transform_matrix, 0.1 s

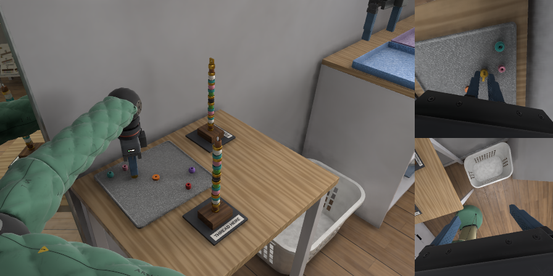R 594 -441 363, 0 0 -100, 0 -100 0, 110. L 837 235 36, -1 0 -100, 94 -34 -1, 18. Base. Camera 106 528 712, 64 -49 -60, -60 -80 1
right matrix: 1.000 -0.001 -0.001 0.594 -0.001 -1.000 0.002 -0.441 -0.001 -0.002 -1.000 0.363; gripper: 0.110
left matrix: 0.340 0.941 -0.008 0.837 0.941 -0.340 0.000 0.235 -0.002 -0.008 -1.000 0.036; gripper: 0.018
base: 0.000 0.000 0.000

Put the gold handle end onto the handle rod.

right matrix: 1.000 -0.001 -0.001 0.594 -0.001 -1.000 0.003 -0.441 -0.001 -0.003 -1.000 0.363
left matrix: 0.331 0.944 0.003 0.837 0.944 -0.331 0.003 0.234 0.004 0.002 -1.000 0.032
